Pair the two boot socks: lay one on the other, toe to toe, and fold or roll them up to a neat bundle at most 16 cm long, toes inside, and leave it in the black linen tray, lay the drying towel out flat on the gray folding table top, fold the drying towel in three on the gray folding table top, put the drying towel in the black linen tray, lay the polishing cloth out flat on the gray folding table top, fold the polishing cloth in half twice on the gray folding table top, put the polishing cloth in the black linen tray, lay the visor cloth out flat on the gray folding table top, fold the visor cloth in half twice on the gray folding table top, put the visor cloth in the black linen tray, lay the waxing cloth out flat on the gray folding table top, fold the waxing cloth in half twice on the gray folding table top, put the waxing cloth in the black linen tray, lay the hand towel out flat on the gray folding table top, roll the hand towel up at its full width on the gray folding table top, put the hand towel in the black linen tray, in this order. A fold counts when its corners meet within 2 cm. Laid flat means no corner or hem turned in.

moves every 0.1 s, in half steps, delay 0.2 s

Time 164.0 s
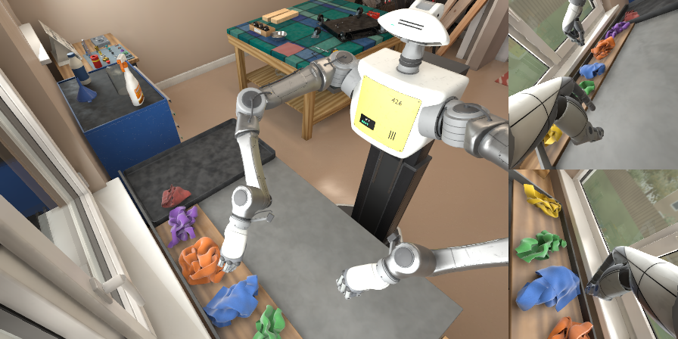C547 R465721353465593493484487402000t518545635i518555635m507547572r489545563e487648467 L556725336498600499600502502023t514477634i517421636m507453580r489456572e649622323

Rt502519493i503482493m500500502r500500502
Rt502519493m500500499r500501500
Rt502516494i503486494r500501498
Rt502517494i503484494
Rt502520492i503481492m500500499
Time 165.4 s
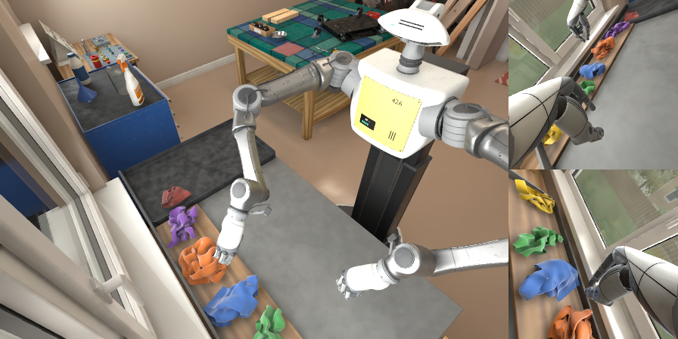C547 R462720363467594494474484405003t516536634i517565636m507547578r489544569e482649477 L556725336498600499600502502023t514477634i517421636m507453580r489456572e649622323

R460500599491530489500i500503500
R458496598492530490500
R455494595494530488500e494496571
R453496594494532488500
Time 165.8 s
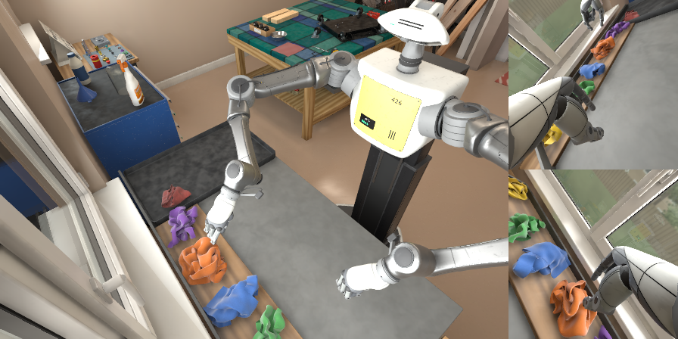C547 R453719383473596494453481414023t514523634i516578635m507547580r489544571e477651496 L556725337498600499600502502023t514477634i517421636m507453580r489456572e649622323

R453494591492532490500
R452498593492530490500e501498564
R451496588492530490500
R450496585494530491500
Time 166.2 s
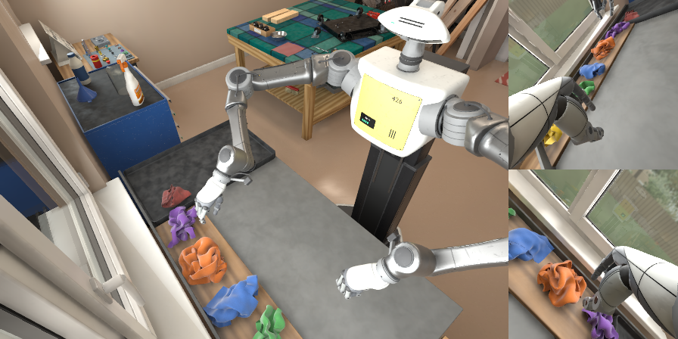C547 R443718403480598494433481428024t514522634i516579636m507547580r489544571e476651512 L556725337498600499600502502023t514477634i517421636m507453580r489456572e649622322

R448498581495532497500
R446498577499532502500e506500533
R449502576499532504500
R449500576499534504500e504498522
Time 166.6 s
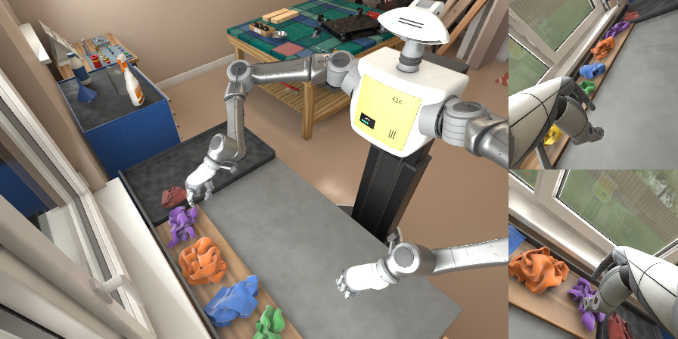C547 R432718420484598493418482446024t514522634i516579636m507547580r489544571e477650525 L556725337498600499600502502023t514477634i517421636m507453580r489456572e649622322

R449500576499534504500
R447498575499532504500
R448500574500532503500
R448498571501534506500e503502507
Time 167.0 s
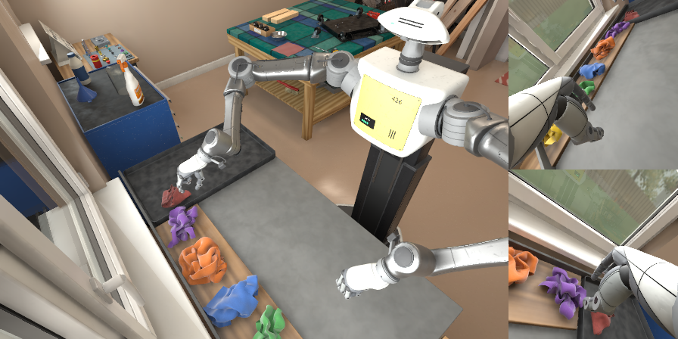C547 R420718436480598496408480467024t514522634i516579636m507547580r489544571e478649531 L556725337498600499600502502023t514477634i517421636m507453580r489456572e649622322

R447498568501534506500
R446496567499532504500
R446496570499532504500
R448498566499532504500e499504492
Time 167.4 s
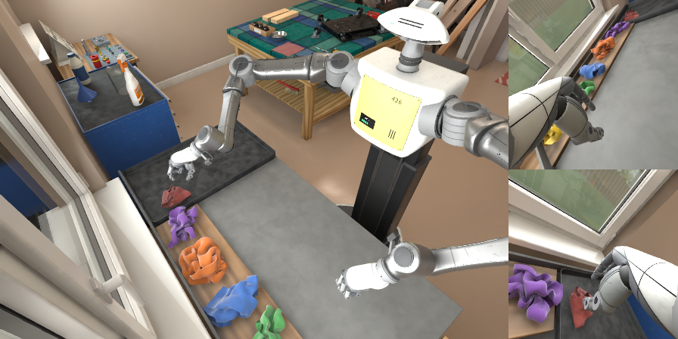C547 R408718451477597501403477490024t514522634i516579636m507547580r489544571e479650534 L556725337498600499600502502023t514477634i517421636m507453580r489456572e649622322

R459498552500526503500
R473496535502518504500
R488498516
hold
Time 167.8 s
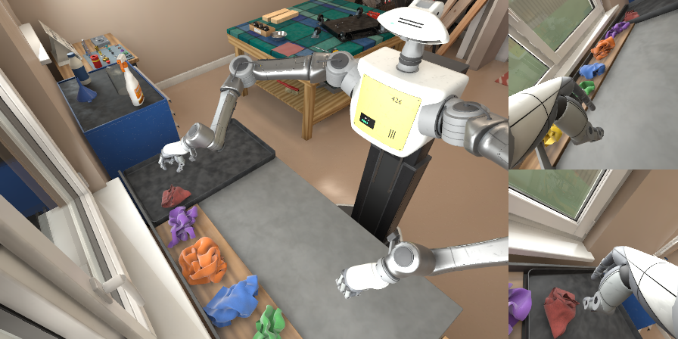C547 R397718464476597505404476512024t514522634i516579636m507547580r489544571e479650534 L556725337498600499600502502023t514477634i517421636m507453580r489456572e649622322

R502498501500500500500
hold
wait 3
R504498498
R502498497
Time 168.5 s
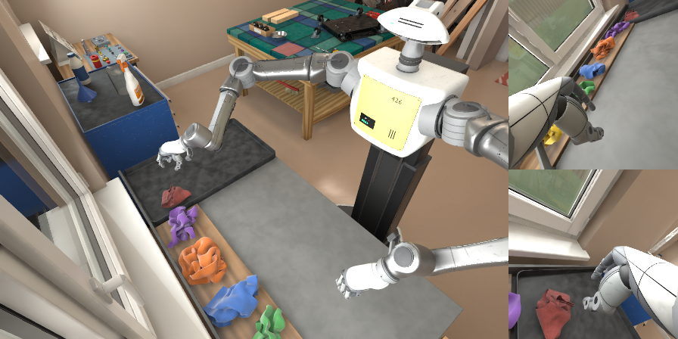C547 R395718466475597507405475515024t514522634i516579636m507547580r489544571e479651534 L556725337498600499600502502023t514477634i517421636m507453580r489456572e649622322

hold
R501498498
hold
hold
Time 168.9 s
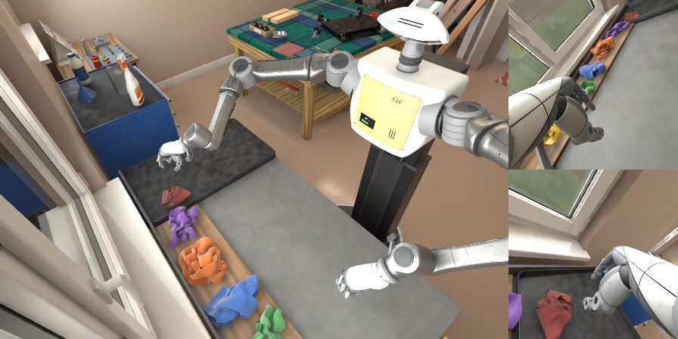C547 R395718465475597507405475515024t514522634i516579636m507547580r489544571e479651533 L556725337498600499600502502023t514477634i517421636m507453580r489456572e649622322

Ri500501500
Rt499496501i501507501m499500506
Rt497485502i501514502m498505526
Rt496475501i505524501m498531548
Rt496474498i505525498m501554546
Rt497482497i505516498m502554528
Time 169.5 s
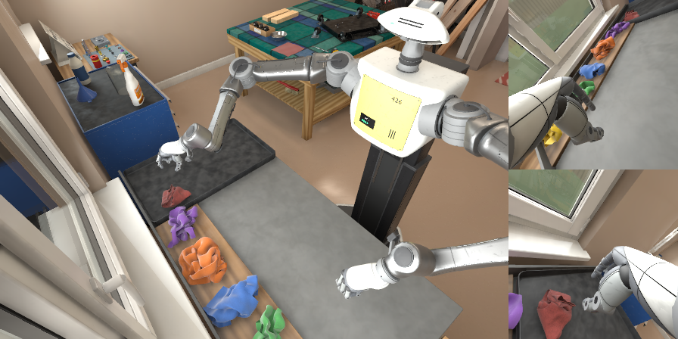C547 R395718465475597507405475515033t513517635i517586637m505546589r489544571e479651533 L556725337498600499600502502023t514477634i517421636m507453580r489456572e649622322

Ri504509498m501534507
Rm500518501
hold
R502500501 L502500501
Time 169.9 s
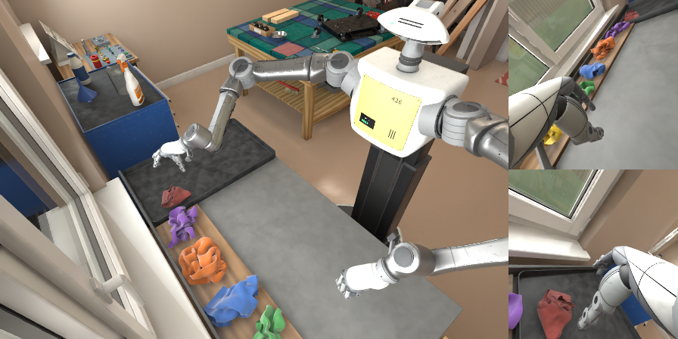C547 R395718465475597507405475515100t509491633i524612635m507603635r489544571e479651533 L556725337498600499600502502023t514477634i517421636m507453580r489456572e649622322

R502508501m500502500e497512493 L502510501e490510500
R502524501e499530494 L502526501e490526500
R502542501e499544494 L502542501e493542500
R502552501e499552492 L500550500e494552498
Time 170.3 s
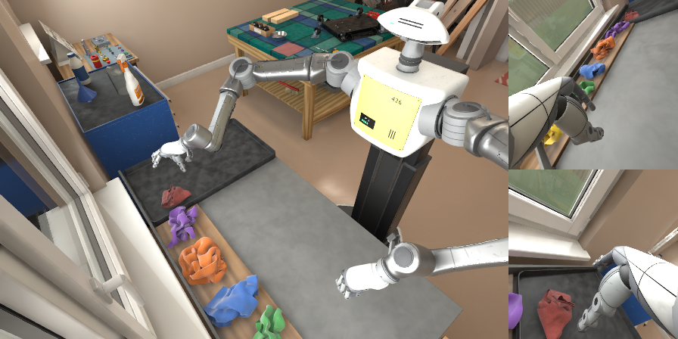C547 R395719465475597507405475515103t509490633i525613635m506612636r489544571e479652533 L556726337498600499600502502023t514477634i517421636m507453580r489456572e649623322

R502554501e499554492 L502554501e494556498
R502546501e499552494 L502548501e494552498
R503540502e499548494 L502542501e496544499
R503534502e499544494 L502536501e494540501
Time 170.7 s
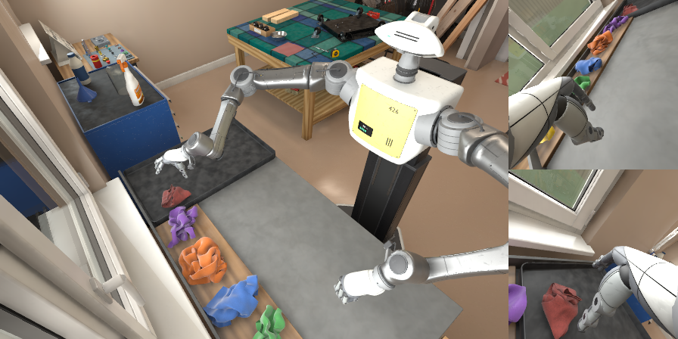C547 R395730465475597507405475515103t509490633i525613635m506613636r489544571e479662533 L556737337499600499600501502023t514477634i517421636m507453580r489456572e648633322

R502526501e498538496 L502526501e496530502
L502512501
R502500501 L502500501
hold
